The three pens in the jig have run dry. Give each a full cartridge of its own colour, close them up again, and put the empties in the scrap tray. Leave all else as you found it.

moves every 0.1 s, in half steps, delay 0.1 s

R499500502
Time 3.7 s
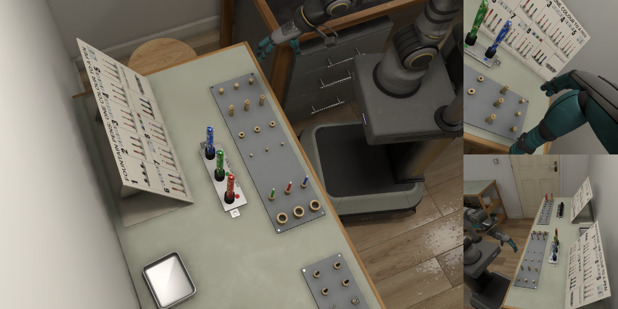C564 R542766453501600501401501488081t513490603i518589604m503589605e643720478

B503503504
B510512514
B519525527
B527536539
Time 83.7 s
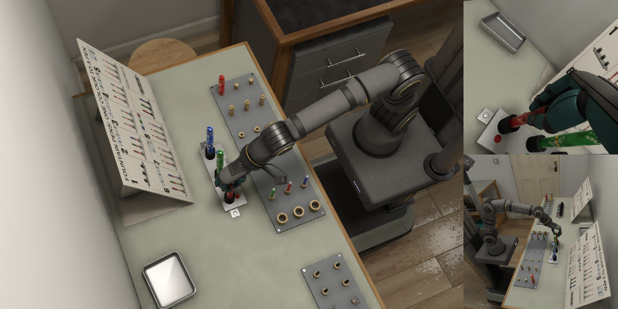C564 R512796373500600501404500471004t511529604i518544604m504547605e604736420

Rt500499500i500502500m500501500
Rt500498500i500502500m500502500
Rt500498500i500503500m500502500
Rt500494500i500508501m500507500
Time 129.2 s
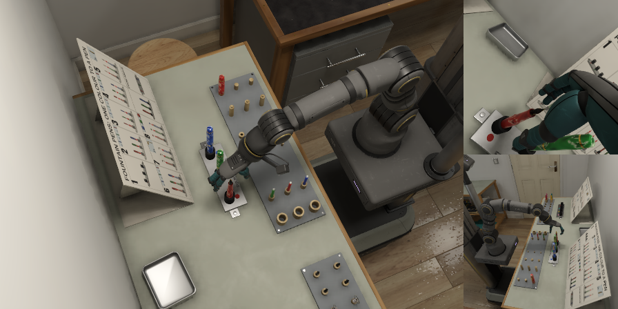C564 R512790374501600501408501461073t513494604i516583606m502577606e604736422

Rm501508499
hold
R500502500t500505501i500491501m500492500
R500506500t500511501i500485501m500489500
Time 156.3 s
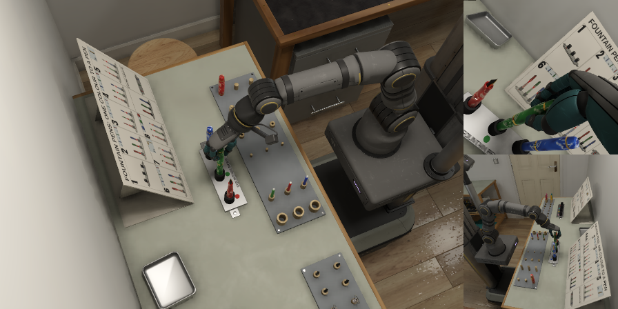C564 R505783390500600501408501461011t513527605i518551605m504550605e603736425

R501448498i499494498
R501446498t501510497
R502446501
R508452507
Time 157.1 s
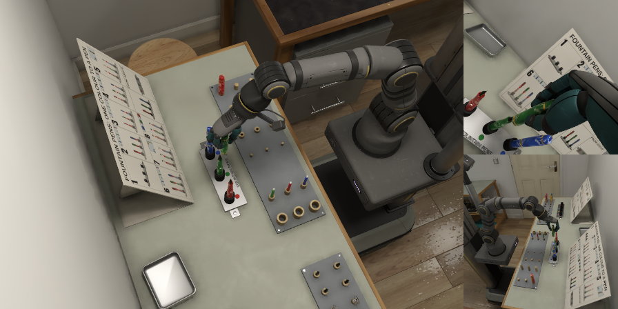C564 R509769392500600501408501461011t513527605i517551605m503550605e605735426

R549510580
R536522588t500512497i500493498
R528528592t501513496i500492497m501495498
R523530595t501514495i500491497
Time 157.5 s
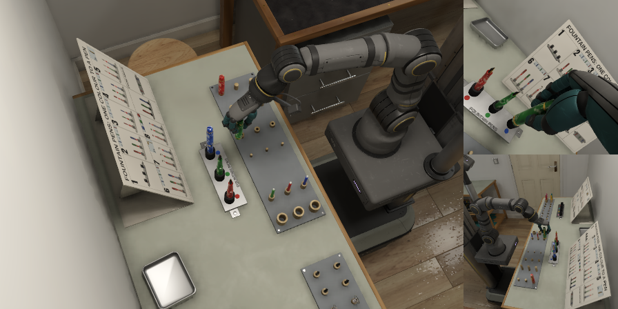C564 R517769403500600501408500461011t513527605i518551605m503550605e616732432

R521530596t500510497i499494498m501496499
R520530600
R518532600
R516534599t501510497m500495498
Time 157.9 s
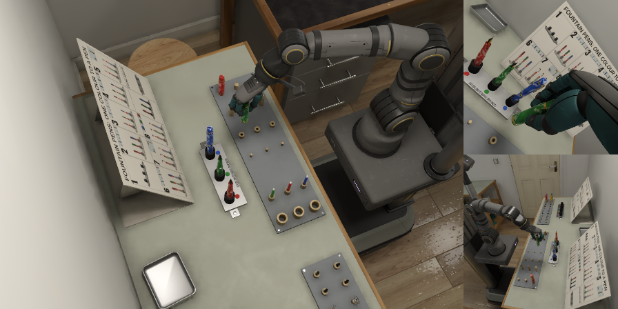C564 R521774418500600501408500461011t512527605i518551605m504551606e621732436

R514534598
R514532598
R516530597
R521532596
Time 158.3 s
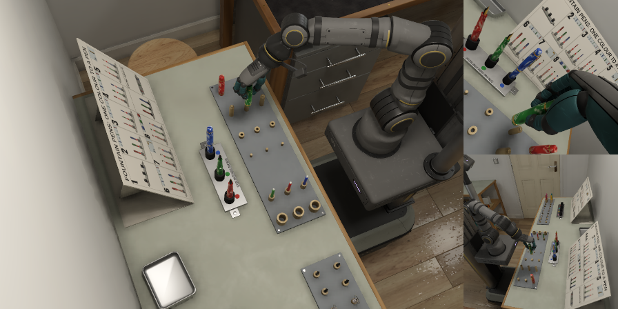C564 R523779434500600501408500461011t512527605i518551605m503551606e624732437

R523534595
R523536595502500499500
R519540594
R512546590
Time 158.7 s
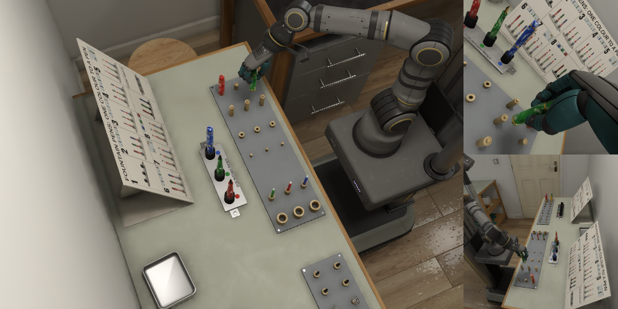C564 R527785449500600501408501461011t513527605i518551605m503551606e624732438

R502556582
R491566570t501512496i500492497m501494497
R488564553t501513495
R487558536500500500500t501514495i499491497
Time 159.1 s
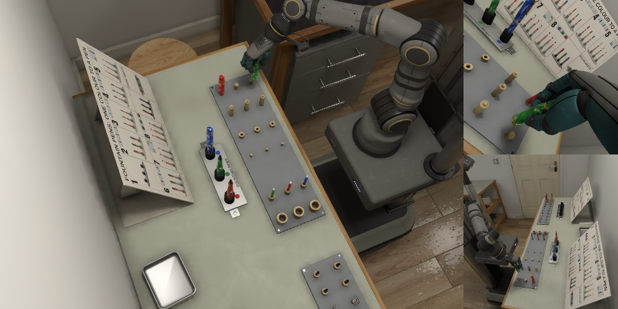C564 R528793462501600502408501461011t513527605i518550605m503551606e618732438

R492544519
R496534507
R498522501
hold
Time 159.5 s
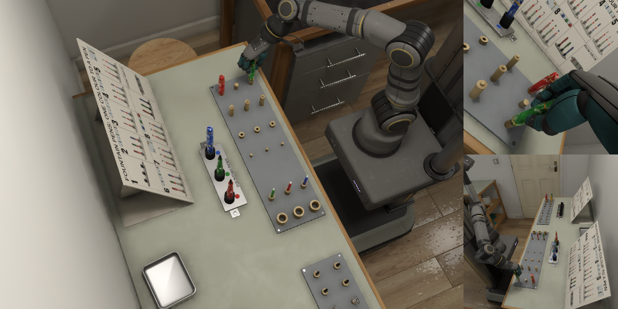C564 R527801466501600501408501461010t513527604i517550605m504550605e611733437

hold
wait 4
R499498498
hold
hold
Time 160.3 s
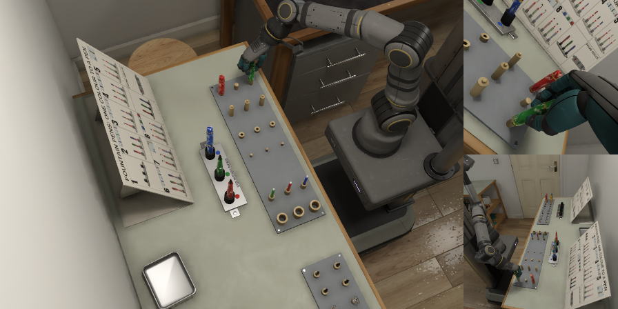C564 R526802466501600502408501461010t513527604i517550605m504550605e611733437

R498500499
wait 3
R501498502
R503498503
hold
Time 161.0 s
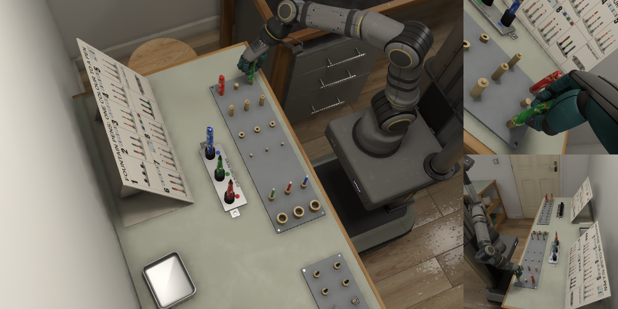C564 R526802466501600502408501461010t513527604i517550605m504550605e611733437

hold
R501502502
R500504500
R500506500
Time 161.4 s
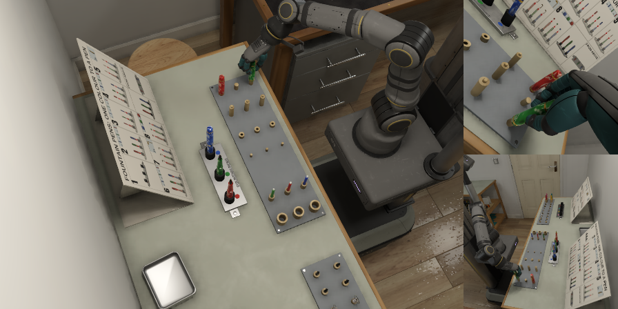C564 R527802467501600502408501461010t513527604i517550605m504550605e611733437

R498506499
R498508501
R496510501
R498512499
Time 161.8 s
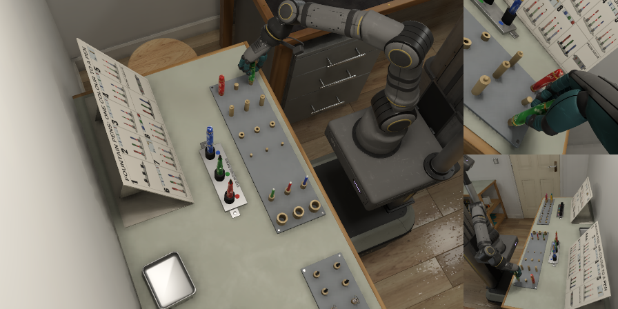C564 R527803467501600502408501461010t513527604i517550605m504550605e611733437

R499512498
R501512498t502514496
R500512500
R500512500
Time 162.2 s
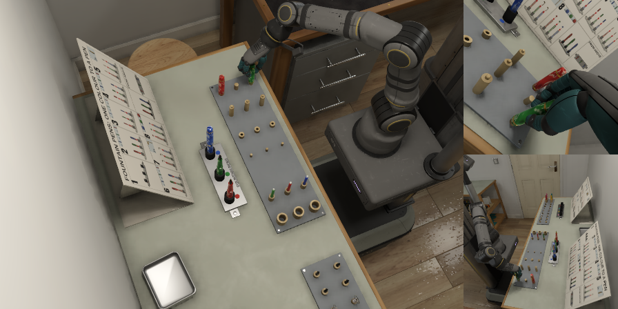C564 R527805466501600502408501461010t513527604i517550605m504550605e610733437

R498512501
R498512501
R498510501
R499508502
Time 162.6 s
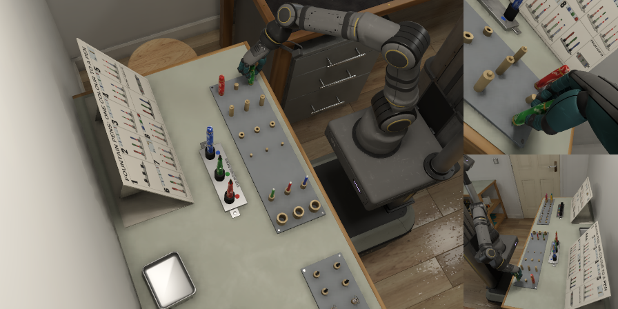C564 R527807467501600501408501461010t513527605i517550605m504550605e609733437

hold
R500502500
Rt501512496i500493497m500495498
R498500499t500510497i500494498m500496498
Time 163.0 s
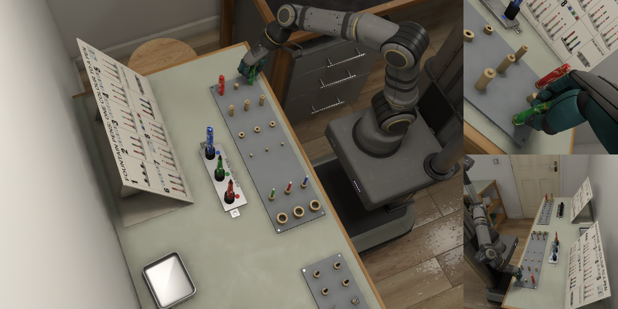C564 R527808467501600502408501461010t513527605i517550605m504550605e609734437

hold
hold
Rm500496499
hold
hold
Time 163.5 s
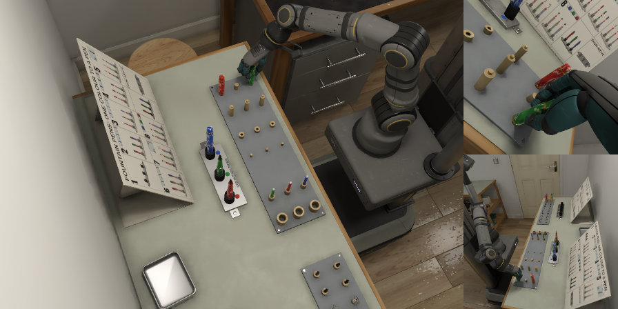C564 R527808467501600502408501461011t513527605i518551605m503550605e609734437

Rt500508498i499495499
R500502500t500504499i500498499m500498499
Rt500499500i500501500m500501500
Rt500499500
Rt500498500i500502500m500502500
Rt500498500i500502500m500503500
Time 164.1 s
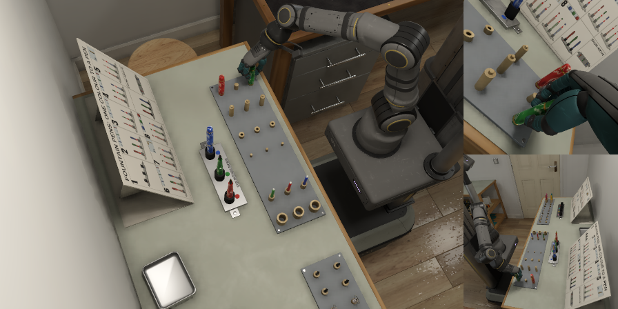C564 R527808467501600502408501461014t513525605i518552605m503551606e609734437

Rt500496500i500505500m500506500
Rt500491500i500509500m500510500
Rt500493500
hold
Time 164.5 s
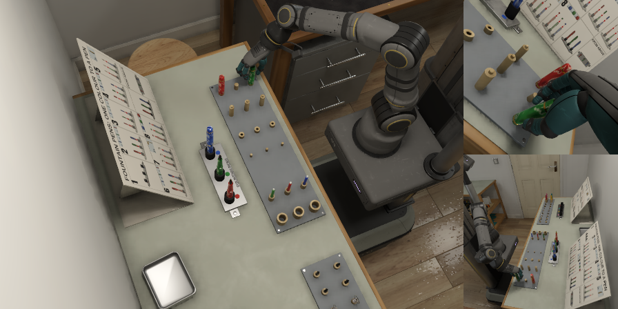C564 R527808467501600502408501461027t513519605i518559605m503559606e609734437

hold
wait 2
R498496499
R498492499
R498484499m501500500
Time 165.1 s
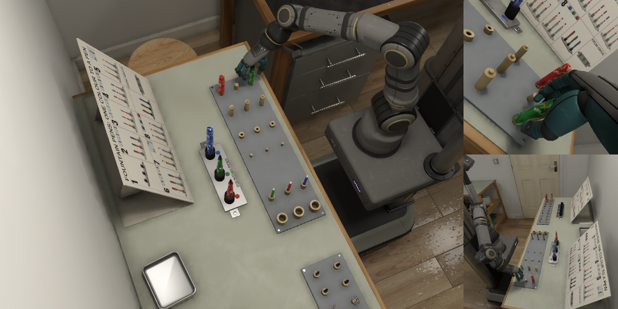C564 R527808467501600502408501461033t513517605i518562605m503563606e609734437

R500474500
R500460500
R500450500
R500456500
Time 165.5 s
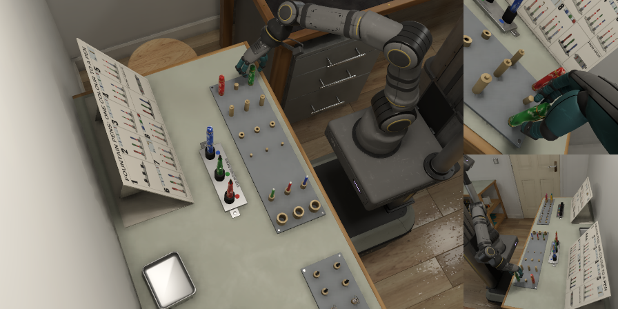C564 R527804467501600502408501461033t513516605i518562605m504563606e610733437

R500472500
hold
hold
hold
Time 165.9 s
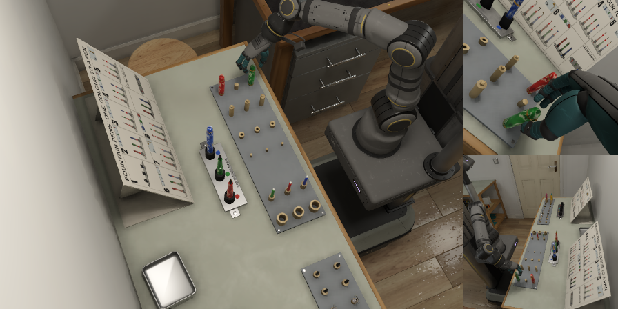C564 R527799467501600502408501461033t513516605i518562605m504563606e613733437

R498484499
R497466497
R494452479
R491446455
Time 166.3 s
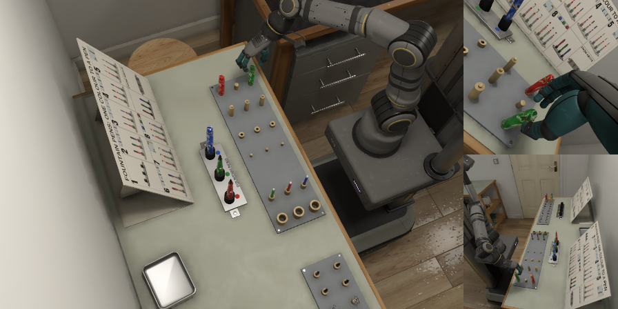C564 R527796467501600502408501461033t513516605i518562605m504563606e613733437

R489452426
R489460407
R489466392
R490470388
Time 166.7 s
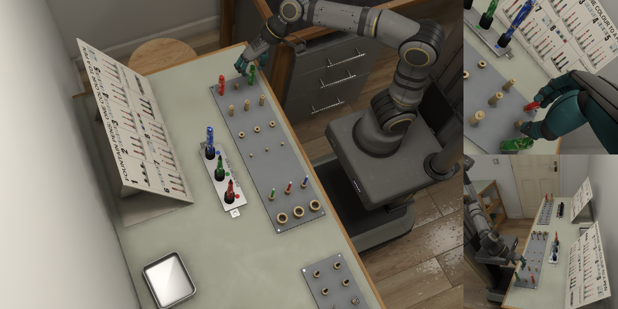C564 R525789455501600502408501461033t513516605i518562605m504563606e618732438

R490470388498500501500
R490470388
R488472390
R485474387
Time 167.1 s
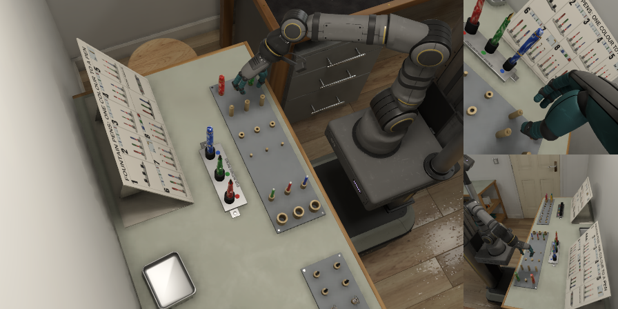C564 R524784438500600501408501461033t513516605i518562605m504563606e623732438

R482478388
R480480389
R479484391
R481486392
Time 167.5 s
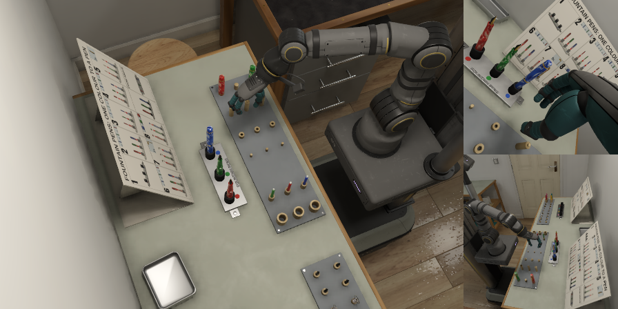C564 R521781420500600501408501461033t513516605i518562605m504563606e622732436

R481488390
R480490387
R463494397
R445502412
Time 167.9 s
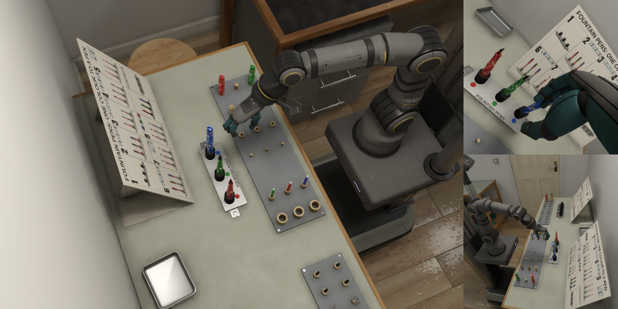C564 R518779403500600501408501461033t513516605i518562605m504563606e618732433

R436508435
R440510450
R450508466
R463504476
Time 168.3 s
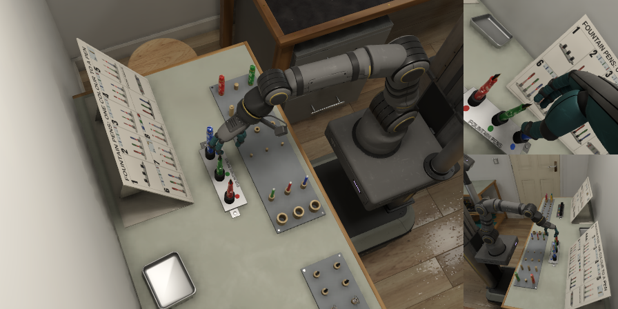C564 R509780392501600501408501461033t513516605i518562605m504563606e608734428

R477502487
hold
R494500498
hold
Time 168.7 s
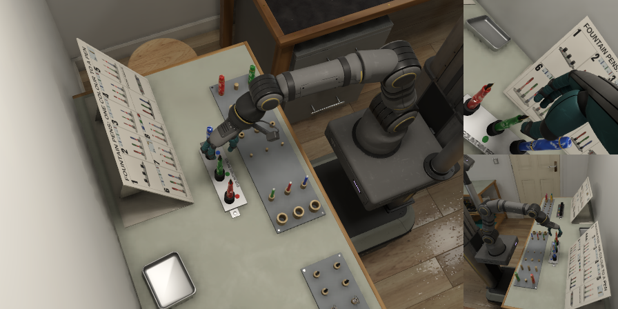C564 R506780390500600501408501461033t513516605i518562605m504563606e603735425

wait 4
Rt500499500i500502500m500499499
Rt500494501i499508502m500492496
Rt500484501i497518501m500481483
Rt500478499i496522498m501476467
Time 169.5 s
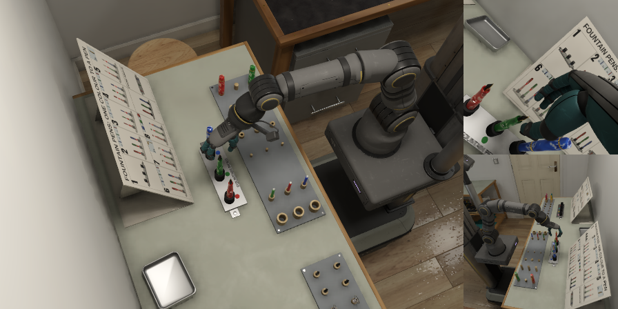C564 R505780390500600501408500461037t513513605i518568607m504557603e603735425

Rt500480498i496518497m502484464
Rt500487497m501494477
hold
Rm500500496
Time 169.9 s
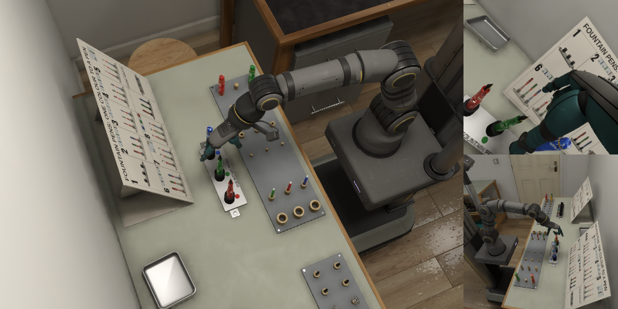C564 R505780390500600501408500461059t513491604i513589604m505537565e603735425

Rt500499500m500500498
hold
hold
hold
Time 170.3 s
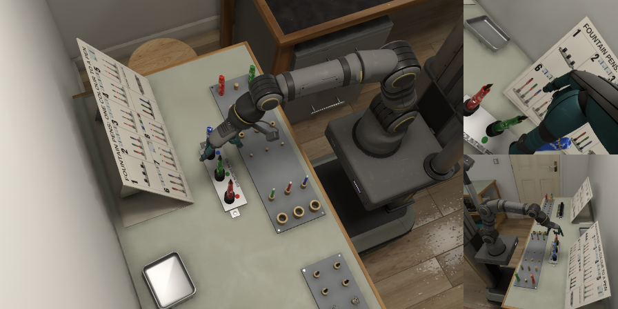C564 R505780390500600501408500461061t513489603i513589604m505537563e603735425

R498506501t500504501i500491501
R498516501t500509501i500486501
R495528503t500511501i500485501
R493536502t500513500i500486500
R493540502t500512500i500486500
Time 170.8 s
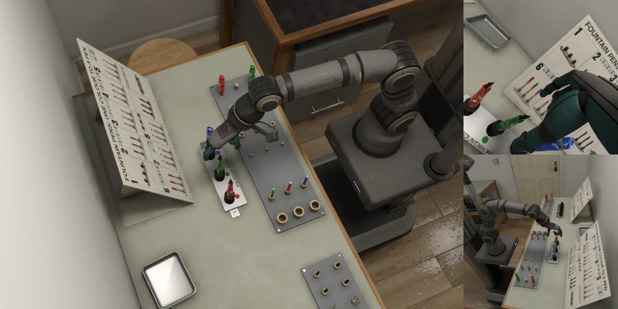C564 R505782390500600501408500461046t513497605i513576605m505537563e603735425

R495542503t500512500i500488500
R498536501t500512500i500495500
R499530502t500510500i500496500
R500522500t500502500i499500500
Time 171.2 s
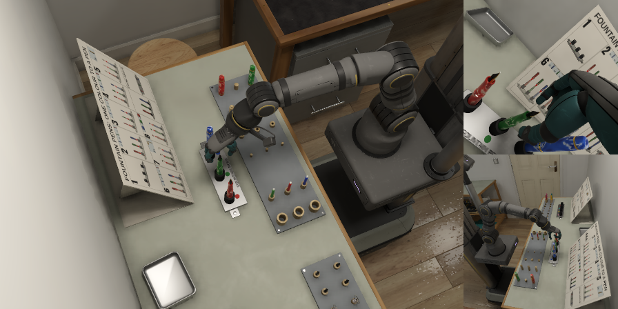C564 R504788390500600501408500461024t513512605i513562605m505537563e602736425

R500516500t500501499i500494499m500500499
Rt500501500i500499500m500500499
Rt500504500i500498500m500500501
Rm500500501
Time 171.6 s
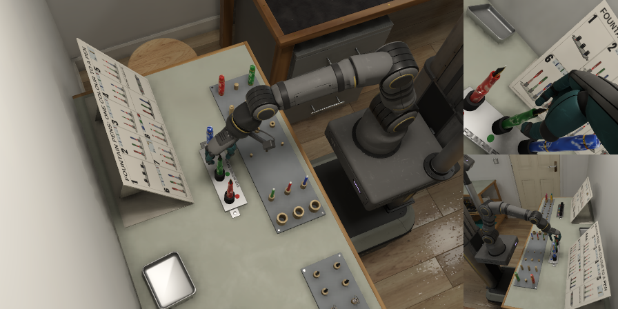C564 R504791390500600501408500461019t513516604i513558605m505537562e602736425

Ri500498500
Rt500507499i501492499m500500498
Rt500501500i500499500m500501500
Rt500506499i500496499m500500499
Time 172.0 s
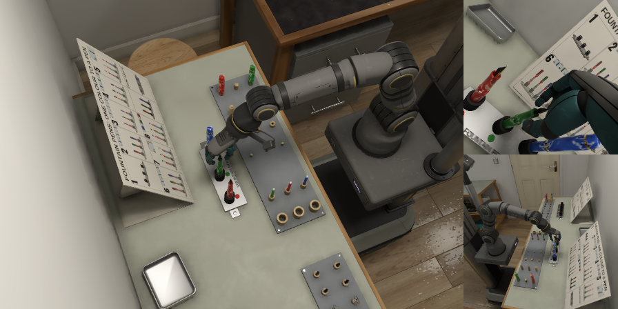C564 R505792390500600501408500461013t513521604i513556605m505536562e602736425

Rt499498501i499504501m500500501
Rt499501501i499500501
Rt500503501i500498501
Rt500506500i500494500
Rt500507500i500493500
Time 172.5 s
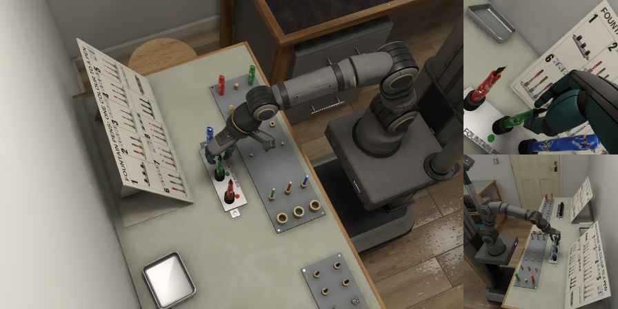C564 R505792390500600501408500461008t513524605i513554606m505536562e602736425

Rt500506500i501493500
Rt500501500i501493500
Rt500504499i500496499
Rt501510497i502491497m500500499
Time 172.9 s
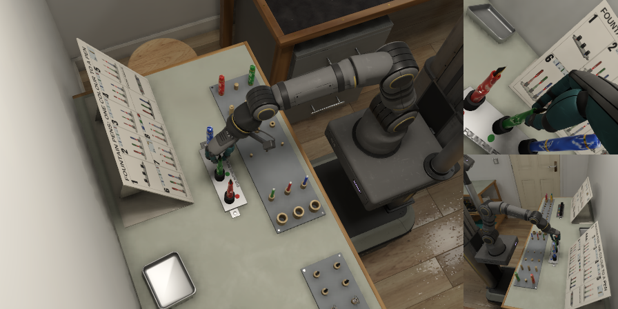C564 R505791390500600501408500461003t513527606i513549607m505537562e602736425

Rt502516495i503486494m500500497
Rt502519493i503483492
Rt502519493m500500497
Rt502520493i502483493m500500497
hold
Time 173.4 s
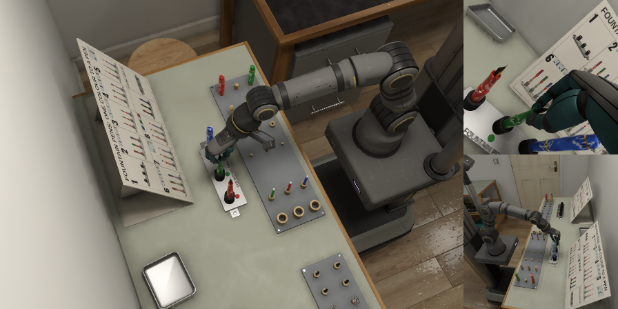C564 R505792390500600501408500461001t512529605i514547605m505537559e602736425

Rm500500497
hold
hold
Rm500500498
hold
hold
Rm500501498
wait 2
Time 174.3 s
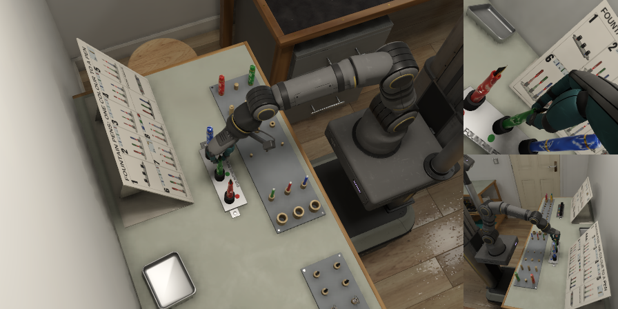C564 R505792390500600501408500461001t512529605i514548606m505538553e602736425

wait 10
R498500501500492500500
R498500501500480500500
R498500501500468500500
R499500502500462500500
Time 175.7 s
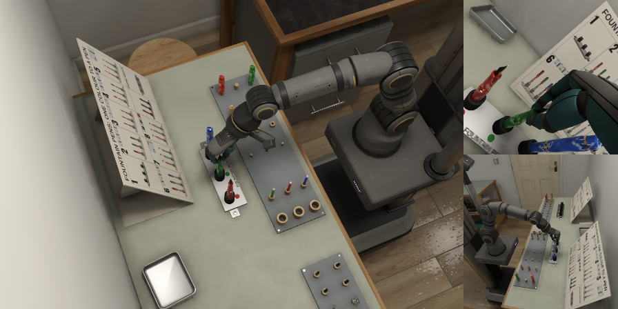C564 R505792390500600501409500458001t512529605i514547606m505538553e602736425

R499500502500458500500
R499500502500458500500
R500500500500458500500
R500498500500458500500t499518493i503482492
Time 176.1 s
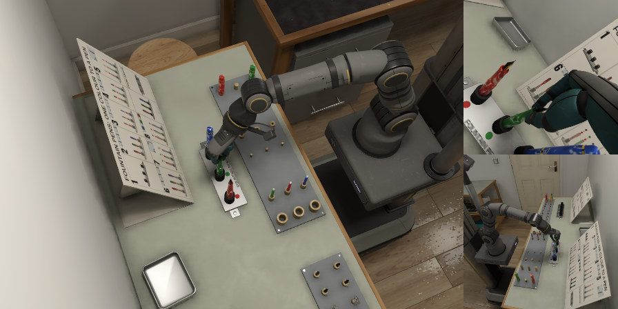C564 R504792390500600501420501440001t514529605i513548606m505538553e599737426

R500500500500456500500
R500500500500456500500
R498500501498456499500
R497498503498458499500
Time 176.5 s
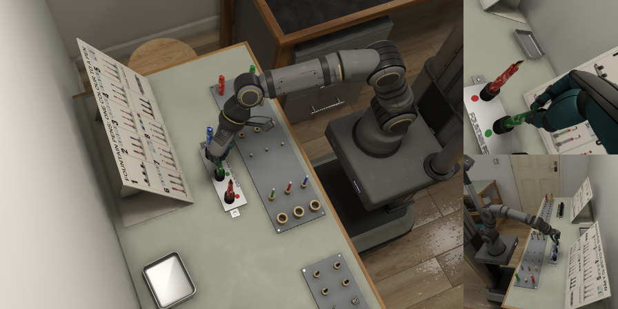C564 R505792390499600501436501423000t514530605i516546606m505538553e595738427

R498498501500458500500
R499500502500458500500
R498500501500458500500
R495498503500458500500t501517494i500489495
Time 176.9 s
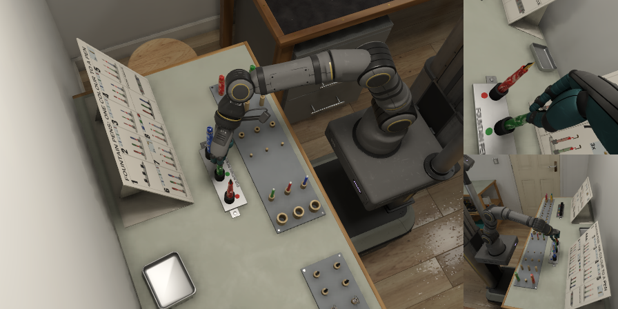C564 R505792390500600501456501410000t513531604i517542604m505538553e591741428

R494498500500458500500
R496500501500458500500
R496500499500464500500
hold
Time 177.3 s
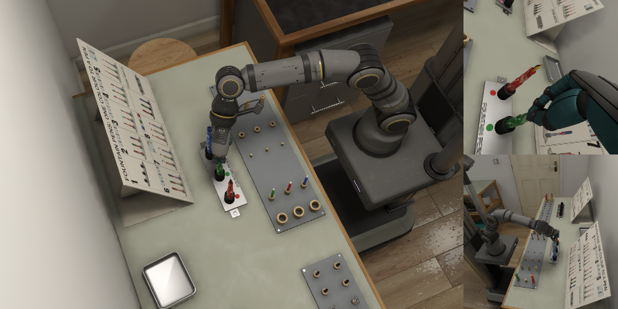C564 R506792390499600501478501402000t514533604i517536602m505538553e585744429

hold
hold
Rt501514494i499494497
hold
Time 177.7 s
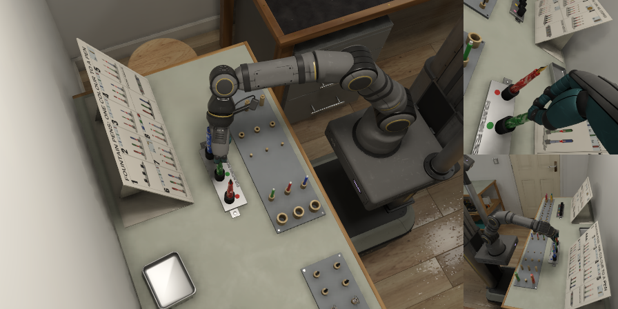C564 R505792391499600501488501401000t514535604i517536602m505538553e582746429

hold
R498500499t501512495i499495497m500500501
Rt500505498i498501500m500499504
Rt499497500i495511503m500500506
Rt499494501i495513503m500499508
Rt500494501i496514503m500499508
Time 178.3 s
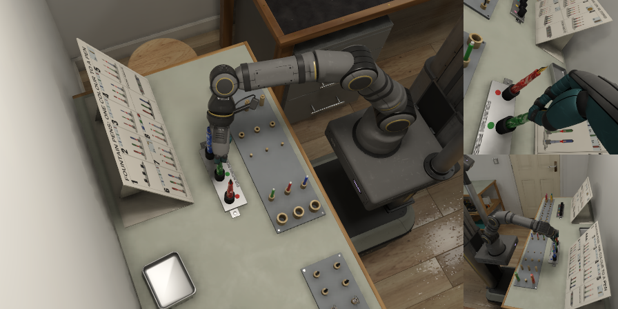C564 R506791391499600501488501401000t512533604i516539603m505537555e583746429

Ri496515503m500500507
Ri496515503m500501507
Ri496516503
Ri495517504
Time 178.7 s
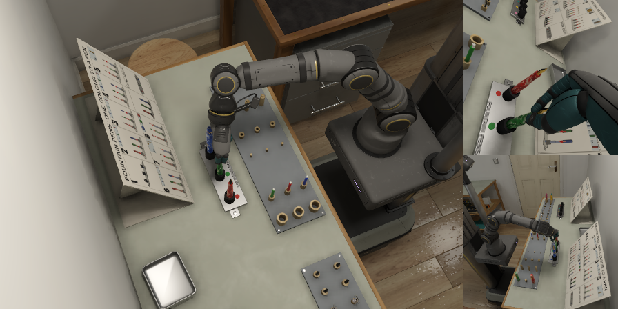C564 R506791391499600500488500401000t513528605i515543603m506536559e583745429

Ri495517504m499501506
Ri495518504m499502507
Ri495519503
Ri494520503
Ri494520503
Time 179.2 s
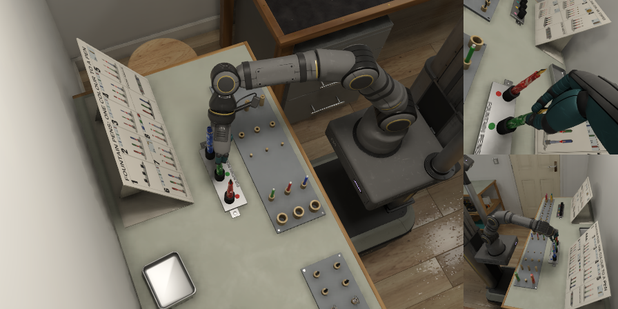C564 R506790391500600500488500401000t513528605i514545604m505536562e583746429

Ri494521503
hold
Ri494522503
Ri493522503
Ri493522502
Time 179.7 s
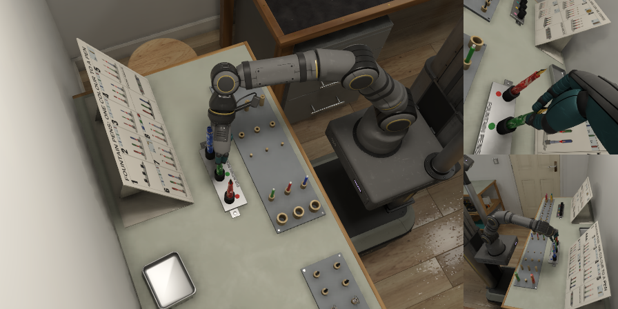C564 R506790391499600500488500401006t513528605i512558607m505536563e583746429

Ri500494499m500501503
R502498501i502484498m500500499
Ri502485498m500500497
Ri501491498
